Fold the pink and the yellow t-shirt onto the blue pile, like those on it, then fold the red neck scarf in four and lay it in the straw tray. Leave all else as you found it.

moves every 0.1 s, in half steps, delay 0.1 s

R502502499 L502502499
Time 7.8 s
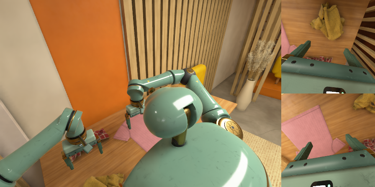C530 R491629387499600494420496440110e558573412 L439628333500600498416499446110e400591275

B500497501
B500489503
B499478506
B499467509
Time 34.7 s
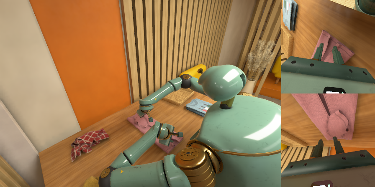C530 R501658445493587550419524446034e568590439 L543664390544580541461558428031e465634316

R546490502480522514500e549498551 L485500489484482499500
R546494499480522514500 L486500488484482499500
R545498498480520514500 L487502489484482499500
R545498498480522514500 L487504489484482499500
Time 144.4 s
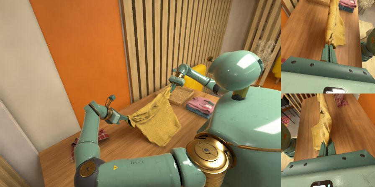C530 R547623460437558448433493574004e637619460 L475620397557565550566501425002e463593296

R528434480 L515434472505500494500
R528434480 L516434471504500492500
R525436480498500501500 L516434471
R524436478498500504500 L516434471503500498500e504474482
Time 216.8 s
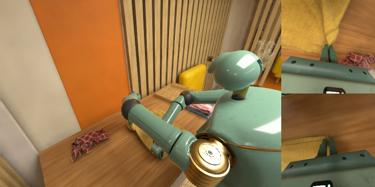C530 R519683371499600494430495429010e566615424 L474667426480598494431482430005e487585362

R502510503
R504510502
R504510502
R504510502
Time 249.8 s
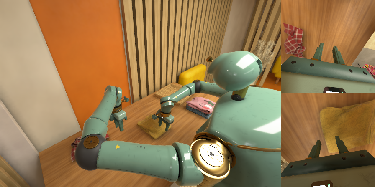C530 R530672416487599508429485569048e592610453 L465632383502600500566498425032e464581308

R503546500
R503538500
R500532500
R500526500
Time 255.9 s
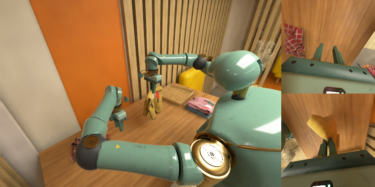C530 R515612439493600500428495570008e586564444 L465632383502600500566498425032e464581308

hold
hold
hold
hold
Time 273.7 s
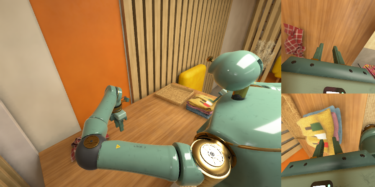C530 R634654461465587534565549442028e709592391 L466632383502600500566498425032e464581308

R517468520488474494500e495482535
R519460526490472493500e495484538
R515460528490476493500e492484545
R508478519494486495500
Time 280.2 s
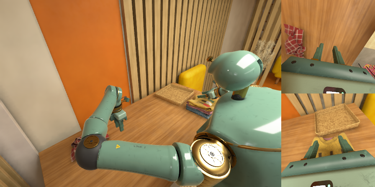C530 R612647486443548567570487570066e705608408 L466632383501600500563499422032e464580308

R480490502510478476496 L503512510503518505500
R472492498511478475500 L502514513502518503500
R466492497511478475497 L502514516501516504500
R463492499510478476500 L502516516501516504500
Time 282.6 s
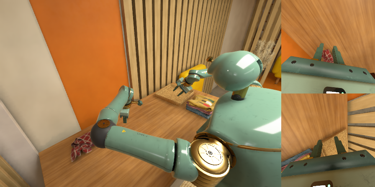C530 R561636476456580541439440551041e654585461 L470642410487598515491514401031e467584328

R462516485508472484500 L504516519503514505500
R461516483509470481500 L504516519503514505500
R463516482509472481496 L506516518503516505500
R463516479509472481500 L506516518502516506500
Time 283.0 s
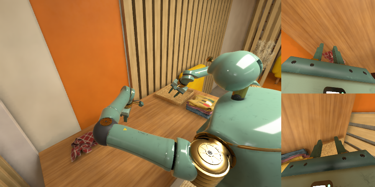C530 R552638473458583536421447531041e643582463 L471643414486597518479515403031e468585331

R462516478507472483500 L504514519502516506500
R462518478507472483500 L505514521503516505500
R461518479510472483497 L507516520503514505500
R461520479510470483507 L506516518503514505500
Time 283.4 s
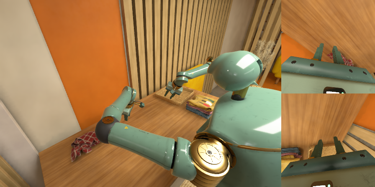C530 R544640469463587533410458510037e631579464 L472645419484596522466515407031e468586334

R461522476507472483500 L506516518502516506500
R461522476507472483500 L505516521502516506500
R462524478509472481497 L504516519502514503500
R462526478510472483507 L506516518502514503500
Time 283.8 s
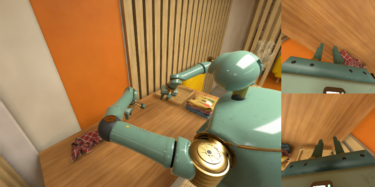C530 R533643464469590531405473484034e615577462 L473647424483595525454515413031e470587337

R461526476508472484500 L507516517503516505500
R463528475507472483500 L506516518502516506500
R460528475509472481500 L505516521502514506500
R460530475509472481500 L507516520503514505500
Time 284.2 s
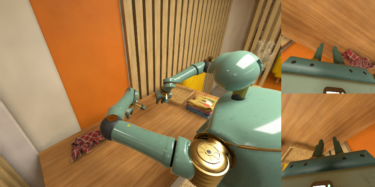C530 R525647459474591531408488462031e602576457 L474649428483594528443514419031e471588340

R465530475508474484503 L506514515503514505500
R480520485504484492500 L504510509
R494512495500494497495 L502508503500504500500
L503508500500502500500
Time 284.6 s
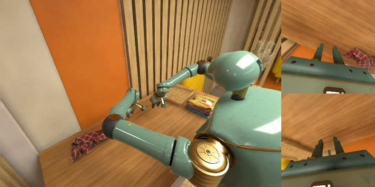C530 R518650455479592532415498448034e595576454 L475650431483593531437514424031e472589341

R502508499
hold
hold
hold
B501503502
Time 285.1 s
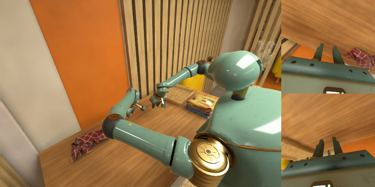C530 R518650455479592532415498448029e595576454 L475650431483593531436514424031e472589341

B503512507
B505524514
B507535522
B510545528
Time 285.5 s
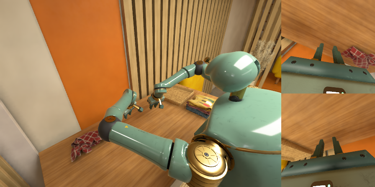C530 R511650450477592531416498446029e587576451 L468649425482593531438513423031e466589335

B511553532
B512558535
B512559536
B512559536
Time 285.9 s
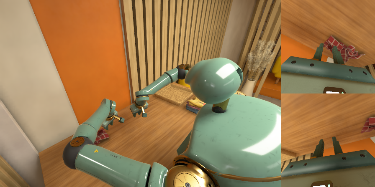C530 R479650429475592529422498438029e555576437 L439650400479593529446514417031e447589310

B511555533
L503508500 B511550529
B509539524
B506528517
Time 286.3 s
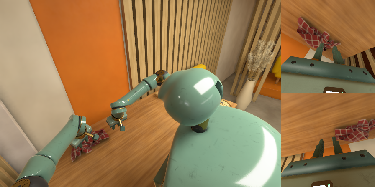C530 R446650399472592526429499430029e518576415 L409650366477593527455514412031e425589276

B503516509
hold
hold
hold
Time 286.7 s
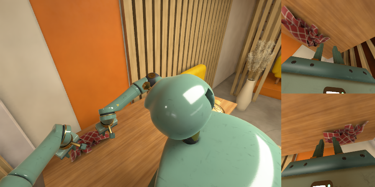C530 R439650393471592526431499428029e513576411 L403650359476593526457514411031e423589271

hold
hold
hold
hold
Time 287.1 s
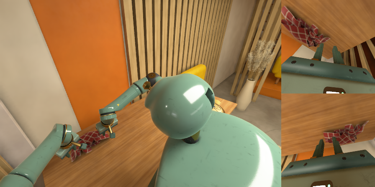C530 R439650393471592525431498428029e513576412 L403650359476593526457514411031e423589271

hold
hold
R502502499 L491524509498510504504
L481546518496520508500
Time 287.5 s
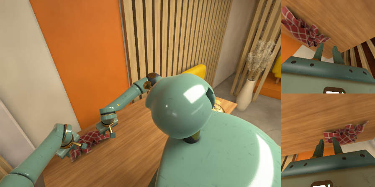C530 R439650393471592525431498428029e513576412 L403650359475593526456514411031e423589272

R500506500 L478556521495524511500
L477556516496524512500
L480554514497524510500
L483550514497522510503
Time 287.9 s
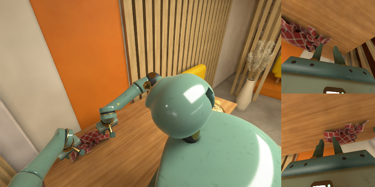C530 R439649393471592525431498428029e514576412 L397662363474592528439506421035e424596277

L486548515496522512500
L488546514495522511500
L489542513497514507500
L491538509
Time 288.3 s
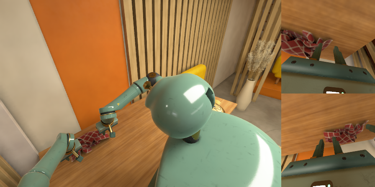C530 R439649393471592525431498428029e514576412 L394670366472592529427499431038e426601282

L491536509
L491536509
L493534510
L494530509
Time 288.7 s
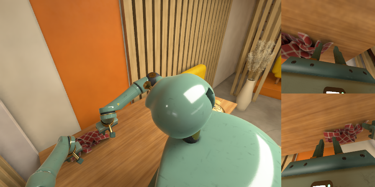C530 R439649393471592525431498428029e514576412 L392676368472591529427499431038e427604284

L495528506
L496526505
L498520501
hold
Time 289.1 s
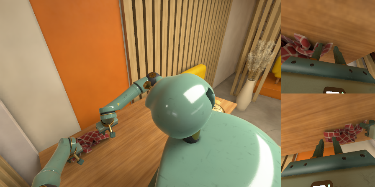C530 R439649393471592525431498428029e514576412 L391680369471591529427499431038e429607288

hold
L502508499500500500493
L499510498500500500485
L499512498
L500512497500500500492
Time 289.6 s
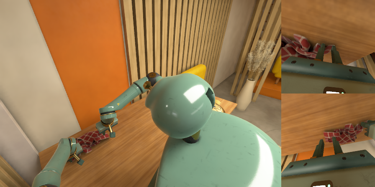C530 R439649393471592525431498428029e514576412 L391680369471591529427499431023e430608288

hold
L498510497500500500494
hold
L499512498500500500493
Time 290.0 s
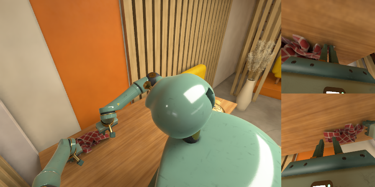C530 R439649393471592525431498428029e514576412 L390681369472591529427499431007e430608288

hold
L499510498
hold
hold
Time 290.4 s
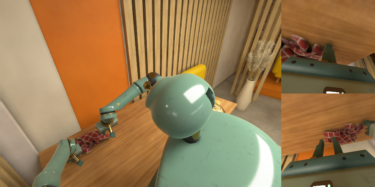C530 R439649393471592525431498428029e514576412 L390681368472591529427499431000e430608288

L502508499
hold
L502506499500500500514
L505496494500496497507
L507486490499492496507
L506482488499492496500
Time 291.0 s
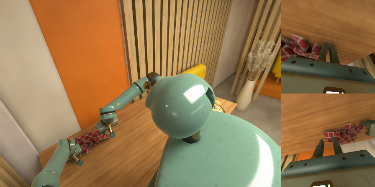C530 R439649393471592525431498428029e514576412 L391679368472592528429500430004e428606286

L506482491500492493508
L503484493497488490500
L499488496494486487509
L496486501494484487500
